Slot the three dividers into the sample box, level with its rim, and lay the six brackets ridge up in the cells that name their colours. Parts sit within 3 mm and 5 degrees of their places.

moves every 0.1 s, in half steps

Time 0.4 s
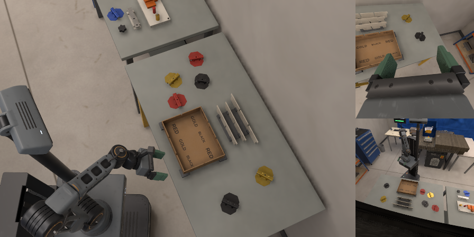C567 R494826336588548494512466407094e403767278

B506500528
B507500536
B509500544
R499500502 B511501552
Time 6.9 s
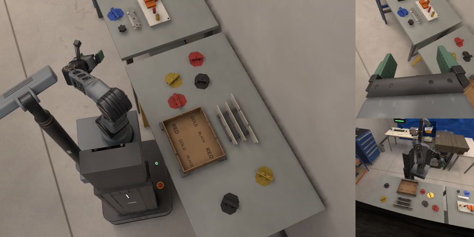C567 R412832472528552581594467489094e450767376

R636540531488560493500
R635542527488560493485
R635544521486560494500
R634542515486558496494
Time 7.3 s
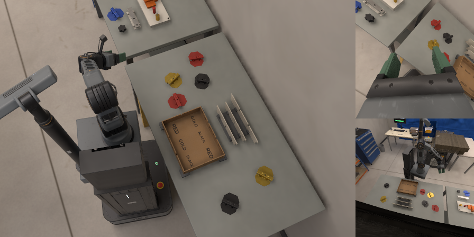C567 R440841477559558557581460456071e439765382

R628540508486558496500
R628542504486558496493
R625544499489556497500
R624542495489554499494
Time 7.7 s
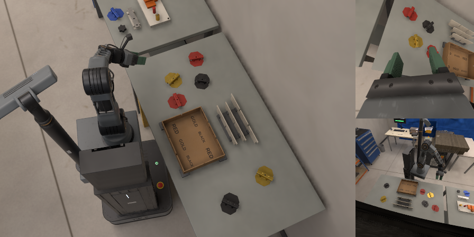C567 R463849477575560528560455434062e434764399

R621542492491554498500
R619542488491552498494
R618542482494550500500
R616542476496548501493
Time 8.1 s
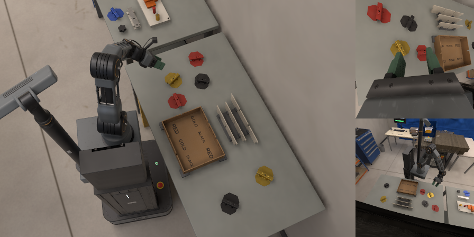C567 R491858474579561491529450418046e439768416

R615542472498548499500
R614542470498548499494
R609540468499546498500
R610542461502544499494
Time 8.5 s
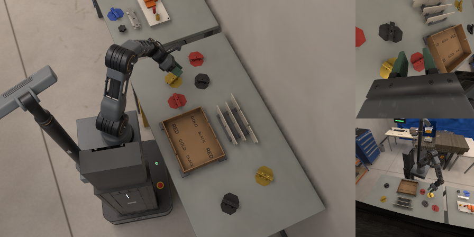C567 R514867467571561465500449414032e451776429

R608542458503544497500
R607540454503542497492
R606538448505542494500
R606536444507542494500
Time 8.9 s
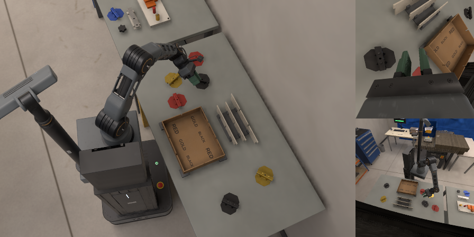C567 R536875457559560446473452417022e467786435

R605530440508540491500
R603524438510540491500
R603516432511540488500
R602512428511538486500
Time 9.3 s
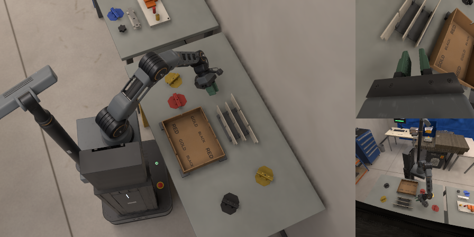C567 R555879445547561436450459424022e482796433

R600506423512538484500
R600502421514538483500
R600500414515538481500
R597500411513536480500
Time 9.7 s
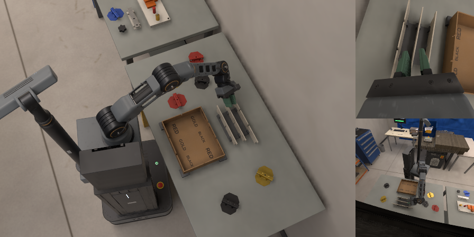C567 R578880426534563430424475440022e495806427

R596502407514536475500
R594502408514536475500
R585500412514530475500
R568502428510524478500
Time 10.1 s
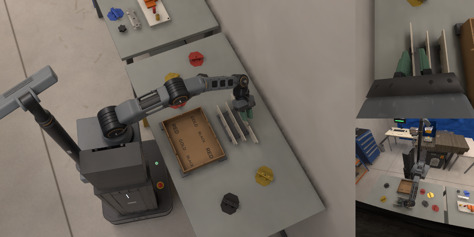C567 R596880408528565429409493459022e505821418

R544504452506516484500
R522508475503508491500
R508504491
hold
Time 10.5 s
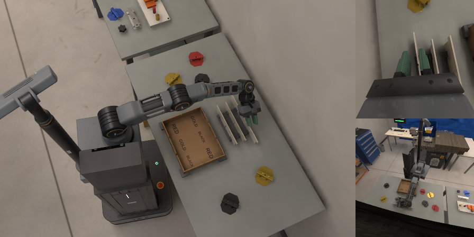C567 R601881402527565429407499464022e508828414

hold
hold
R497502509499498498500
R492504515
R489512520500496500500
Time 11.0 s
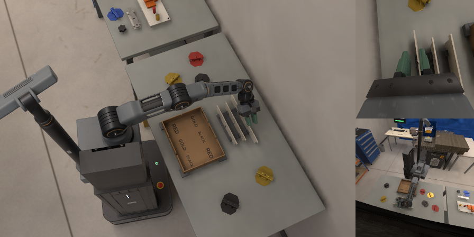C567 R600882404528564429407500463022e508827415

R489522518
R491534513
R496542507
R499540502
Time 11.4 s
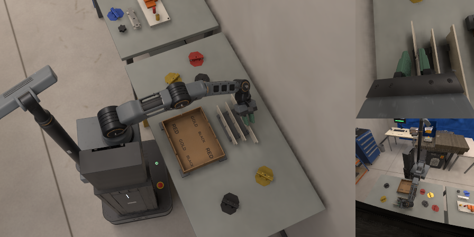C567 R598888407529564429408500462022e508829417

R498536501500500500492
R500522500
R500512500
hold
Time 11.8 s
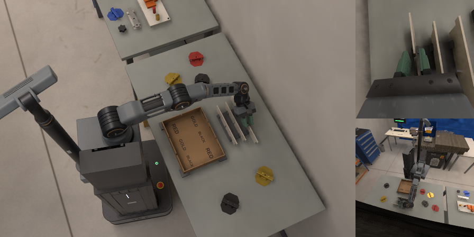C567 R598894407529564429408500462022e508832417

R500502500
R500500500500500500486
hold
hold
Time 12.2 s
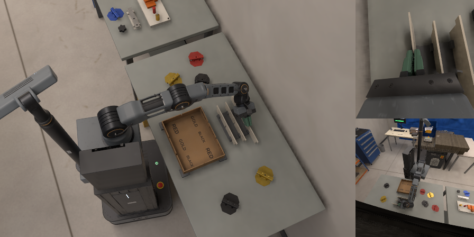C567 R598894407529564429408500462004e508832417

hold
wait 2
R500492500
R498480499
R491454497
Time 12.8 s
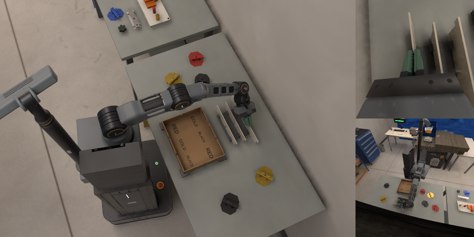C567 R598892407529564429408500462004e508831417

R479434492
R450426479
R421438467502500501500
R400462457
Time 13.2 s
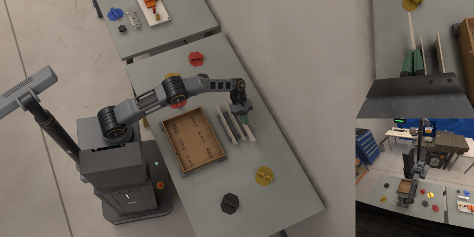C567 R589879403530565430408500461004e502809414

R385484450503500503500
R379496450
R379500450503502503500
R379502450
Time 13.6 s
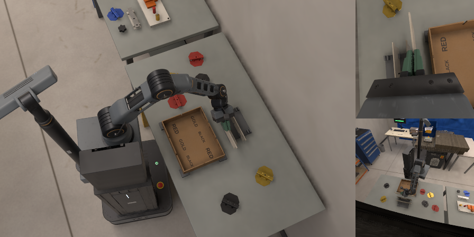C567 R568876394530566431408500461004e488788409

R378502448502500501500
R381502450502500501500
R390502453
R414502463501502504500
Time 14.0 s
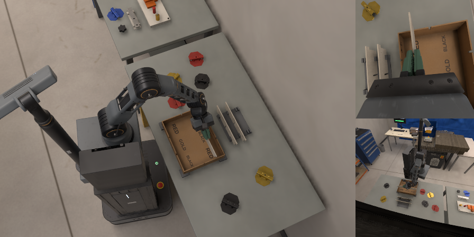C567 R540877383529567432408501461004e475776403

R436504473
R466510485
R488516495500500500500
R498512499
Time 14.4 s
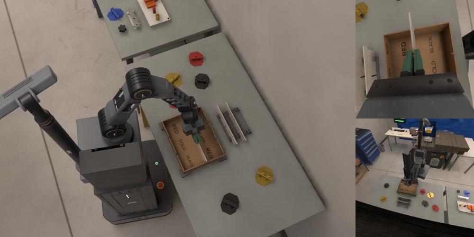C567 R531878379528568432408500462004e471774401

hold
hold
hold
R501504502
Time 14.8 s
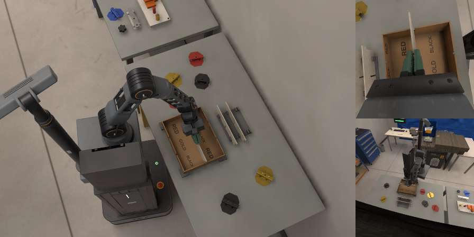C567 R531879379528568432408500461004e472774401

R498508501
R498514501501500502500
R500518500
R501522502
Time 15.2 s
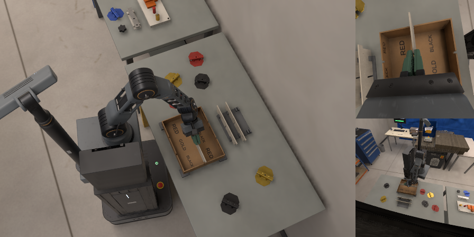C567 R531882379527568432408499462004e474775402

R500522500
R501520498
R503520495
R501518498
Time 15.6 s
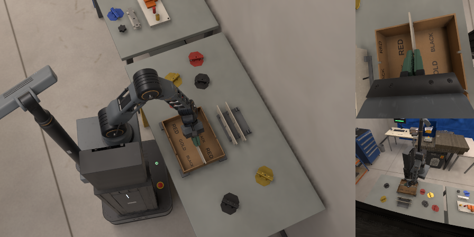C567 R531887379527568432408499462004e478778402

R500518500
R499518502497500497500
R499520504494500495500
R499522504493500498500
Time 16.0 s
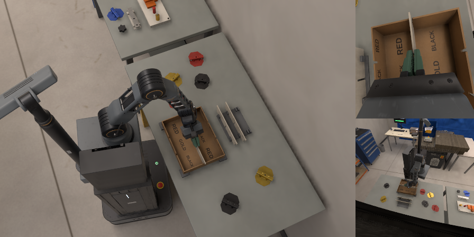C567 R531890379528567431408500462004e481780404

R501520502493500498500
R500516500
R498512501
hold
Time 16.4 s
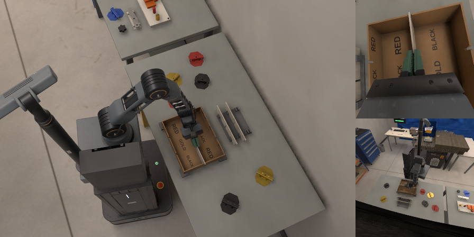C567 R531894379529564429408499462004e484784406

R500502500
hold
hold
R500500500500500500513
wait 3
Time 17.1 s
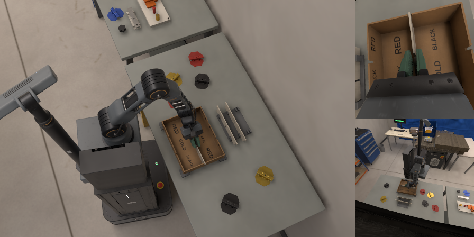C567 R531894379529564429408499462016e484784406

hold
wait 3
R500492500501500498506
R500480500503502495500
R503460503505506488500
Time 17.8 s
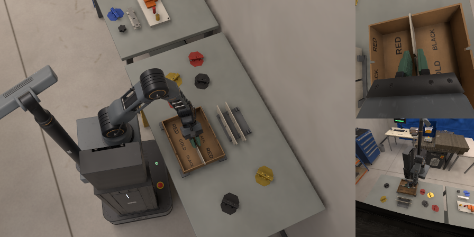C567 R531892379530564430407501462019e483782405

R508448506507514481500
R514456513513532473500
R520474519518552470500
R527488528523568466500
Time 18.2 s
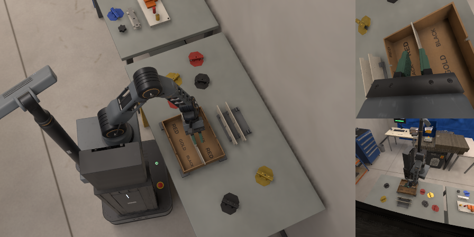C567 R534884382526566429403520484023e478779405

R530498531527580463500
R530504533529588464500
R531504535530590468500
R530504537531590470500
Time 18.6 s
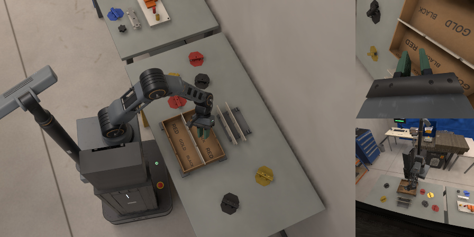C567 R540884389501576435422541547023e484783406

R528504540532590474500
R530506539534592480500
R531504541535592483500
R531504541535592490500
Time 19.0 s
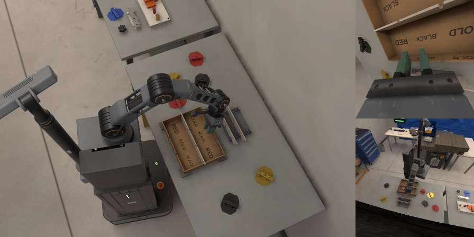C567 R547885397479590462477533591023e491789403

R531502543534590496500
R534502544536588502500
R534502544538586508500
R534500544539582513500
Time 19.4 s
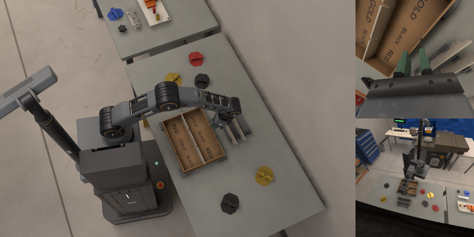C567 R554885407467594504538509592023e497795398

R536498544541578517500
R536498544540576524500
R535498542541570527500
R532496537538560529500
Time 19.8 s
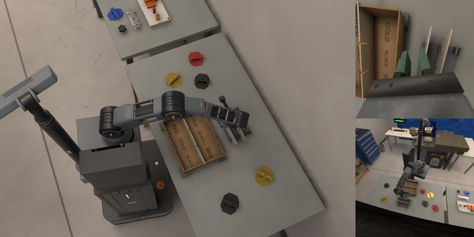C567 R562884416467581549581497559023e503804392

R525496528532544524500
R516498518521528515500
R509500510511514507500
R501500504505506503500
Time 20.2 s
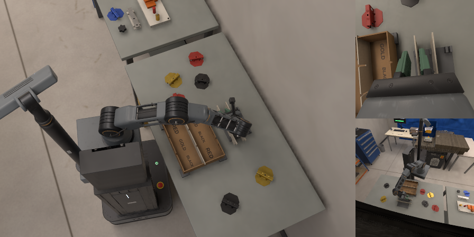C567 R566883420472568568592500539023e506808389

hold
R499500498500500500500
R500500500
R500502500
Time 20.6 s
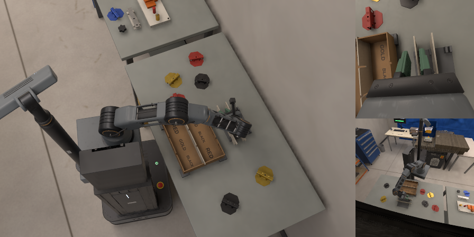C567 R566883420472567569593500538023e506809389

R500508500
R500518500
R501530502
R501536502
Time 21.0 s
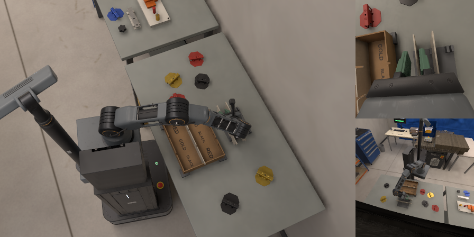C567 R566887420472567569592500538023e506811389

R500534500
R500530500502500499492
R500520500
R500512500
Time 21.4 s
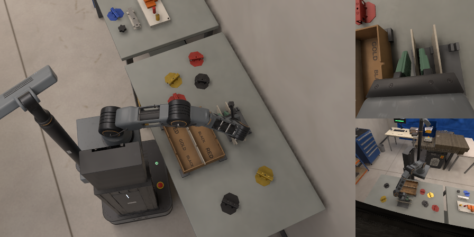C567 R566893420472566569592500538023e508815389

hold
hold
R500500500498500501486
hold
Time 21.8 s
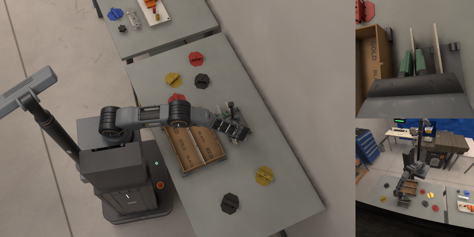C567 R566894420472567569592500538006e508815389

R500500500500500500500
hold
hold
hold
R500494500
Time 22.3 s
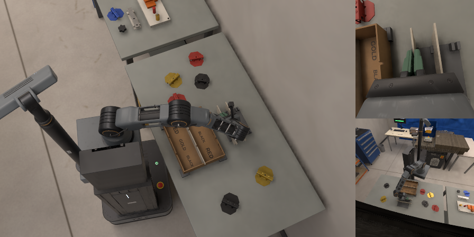C567 R566894420472567569592500538004e508815389

R500484500
R498462499500504500500
R494442493500510500500
R489432483500524500500
